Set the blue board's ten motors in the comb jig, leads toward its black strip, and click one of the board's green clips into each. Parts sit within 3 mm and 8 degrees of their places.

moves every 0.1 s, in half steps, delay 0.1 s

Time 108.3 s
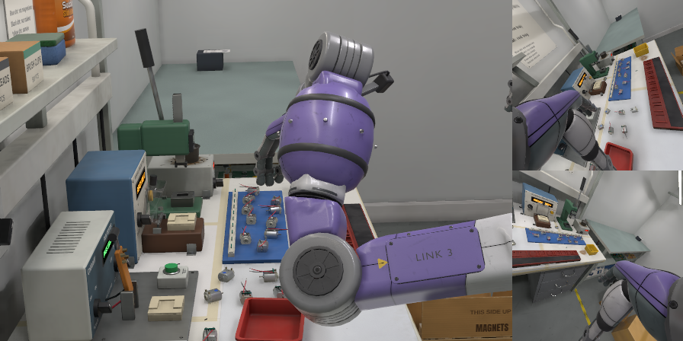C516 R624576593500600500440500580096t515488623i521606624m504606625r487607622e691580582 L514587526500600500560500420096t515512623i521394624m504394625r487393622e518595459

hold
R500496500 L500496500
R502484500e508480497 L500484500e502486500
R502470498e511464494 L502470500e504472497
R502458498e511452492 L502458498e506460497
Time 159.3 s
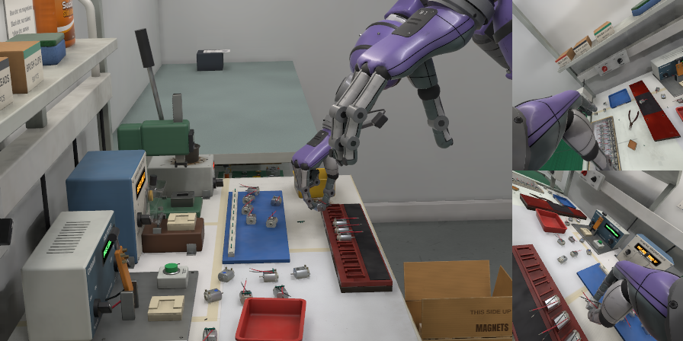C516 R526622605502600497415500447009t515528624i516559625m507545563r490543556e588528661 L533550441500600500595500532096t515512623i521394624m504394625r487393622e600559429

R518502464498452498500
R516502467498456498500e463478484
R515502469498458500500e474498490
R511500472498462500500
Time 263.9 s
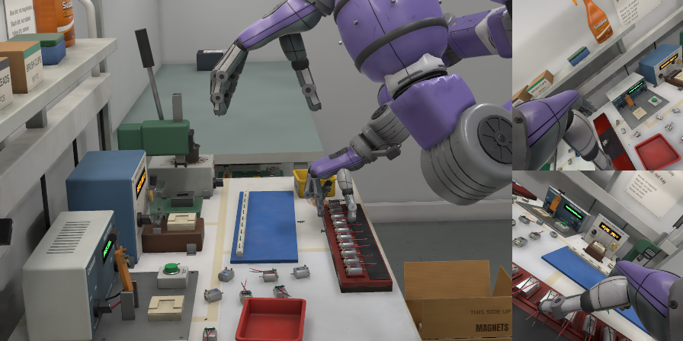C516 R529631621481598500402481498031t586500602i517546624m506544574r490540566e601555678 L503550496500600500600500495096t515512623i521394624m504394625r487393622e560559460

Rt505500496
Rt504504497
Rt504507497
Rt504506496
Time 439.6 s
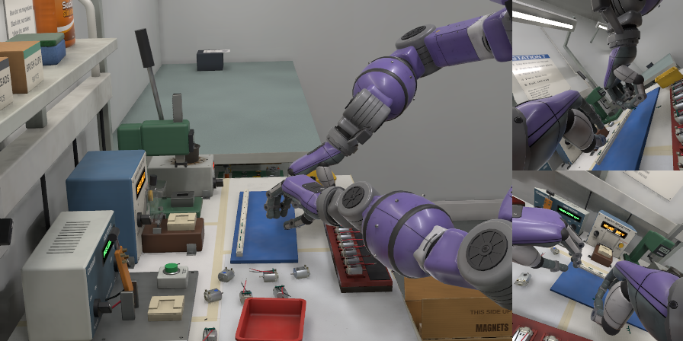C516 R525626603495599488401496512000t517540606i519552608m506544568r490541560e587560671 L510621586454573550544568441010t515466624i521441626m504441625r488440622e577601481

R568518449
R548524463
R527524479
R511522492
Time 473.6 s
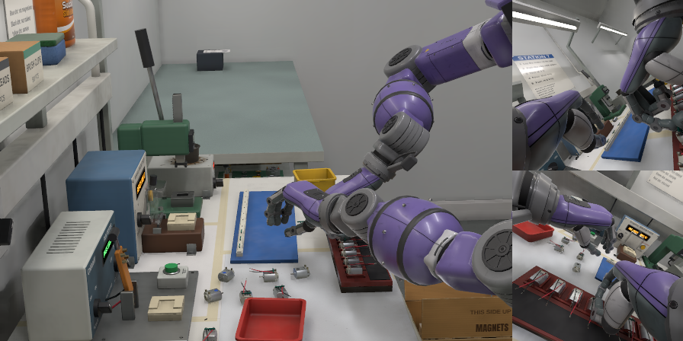C516 R536633585496599487400496503000t518540606i520552608m506544568r490542560e580570663 L510621576454573550544568441010t515466624i521441626m504441625r488440622e579599473

hold
hold
hold
hold
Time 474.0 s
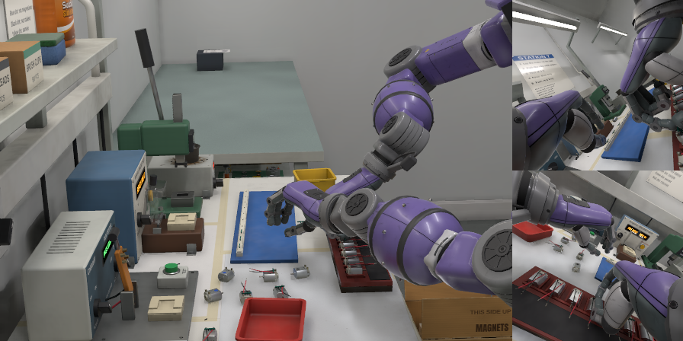C516 R536633585496599487400496504000t518540606i520552608m506544568r490542560e580570662 L510621576454573550544568441010t515466624i521441626m504441625r488440622e579599473

hold
R500502500500512500500
R500502500500522500500
R500502500500518500500
hold
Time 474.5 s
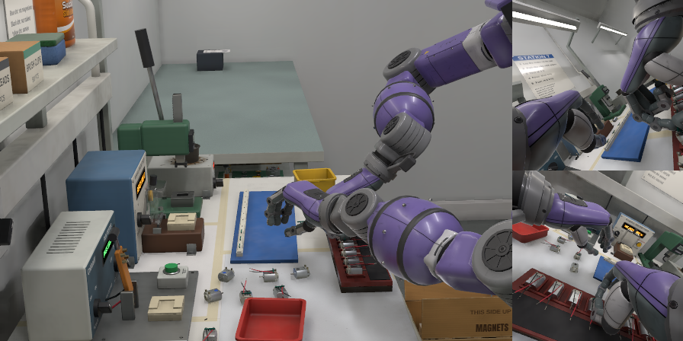C516 R536634585495599488401497513000t518540606i520552608m506544568r490542560e579572661 L510621576454573550544568441010t515466624i521441626m504441625r488440622e579599473

hold
hold
hold
hold
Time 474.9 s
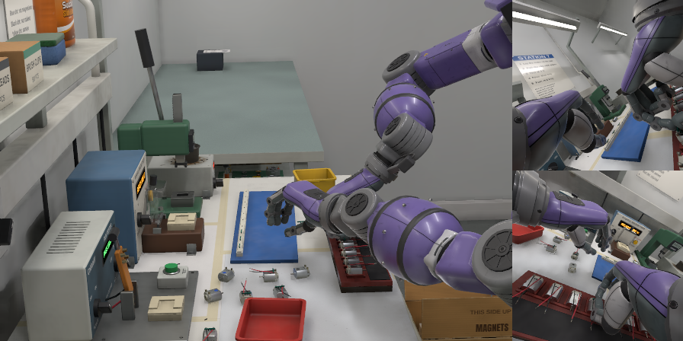C516 R536634585495599488401497514000t518540606i520552608m506544568r490542560e579572660 L510621576454573550544568441010t515466624i521441626m504441625r488440622e579599473

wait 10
R498502500500494500500
R498502500500490500500
R500502502500500500500
R500502502500512500500
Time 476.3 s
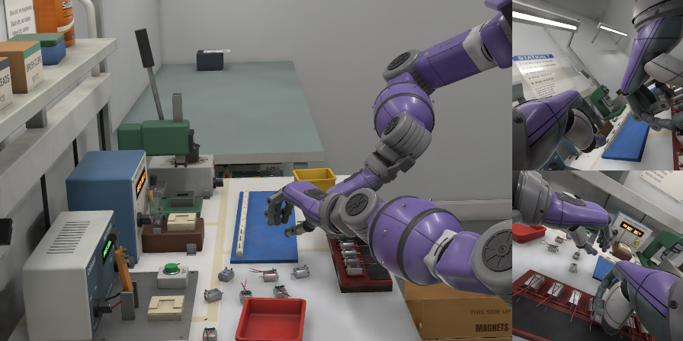C516 R536634585495599488401497511000t518540606i520552608m506544568r490542560e579572661 L510621576454573550544568441010t515466624i521441626m504441625r488440622e579599473

R500502500500504500500
R500502500500492500500e499490504
R500502500500494500500
R498502500500502500500
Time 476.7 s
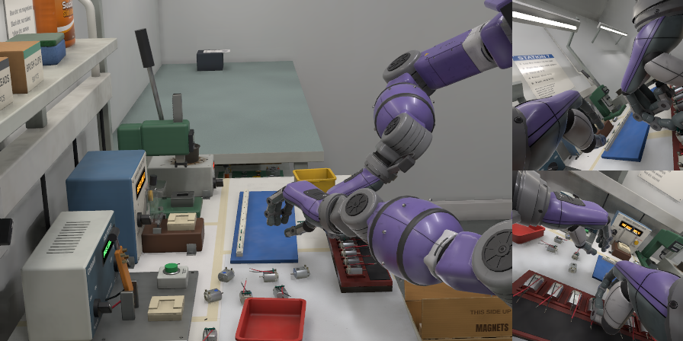C516 R536633585495599487401497511000t518540606i520552608m506544568r490542560e579571661 L510621576454573550544568441010t515466624i521441626m504441625r488440622e579599473

hold
hold
hold
hold
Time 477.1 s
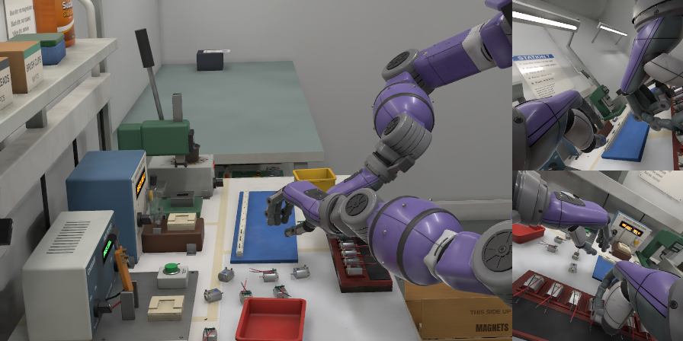C516 R536634585495599488401497513000t518540606i520552608m506544568r490542560e579571661 L510621576454573550544568441010t515466624i521441626m504441625r488440622e579599473

hold
hold
R500502502
hold
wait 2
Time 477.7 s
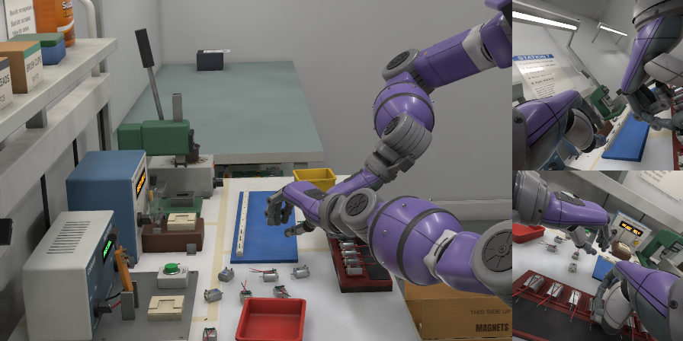C516 R536634585495599487401497513000t518540606i520552608m506544568r490542560e579571661 L510621576454573550544568441010t515466624i521441626m504441625r488440622e579599473

hold
R500502502
hold
hold
hold
